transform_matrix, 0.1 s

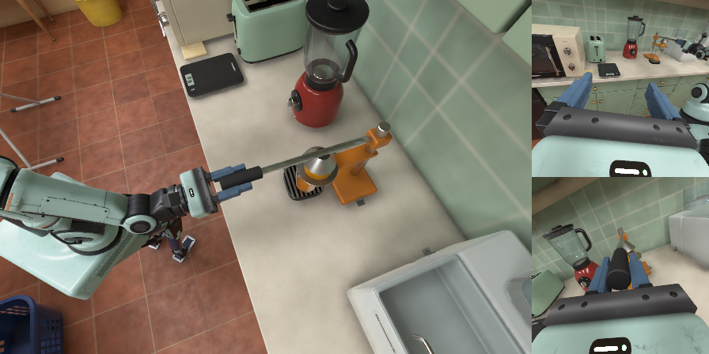R 161 -555 252, 69 -72 4, -70 -69 -19, 32. L 236 279 298, 49 -86 -14, -87 -48 -9, 94. Camera -22 -705 753, 37 19 -91, 41 -91 -3
right matrix: -0.163 -0.703 0.693 0.161 -0.100 -0.687 -0.720 -0.555 0.982 -0.186 0.042 0.252; gripper: 0.032
left matrix: -0.014 -0.870 0.492 0.236 -0.165 -0.484 -0.860 0.279 0.986 -0.093 -0.137 0.298; gripper: 0.094

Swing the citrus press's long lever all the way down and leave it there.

right matrix: -0.163 -0.703 0.693 0.162 -0.100 -0.687 -0.720 -0.557 0.982 -0.186 0.042 0.247; gripper: 0.065
left matrix: -0.013 -0.870 0.492 0.237 -0.166 -0.483 -0.860 0.278 0.986 -0.093 -0.138 0.299
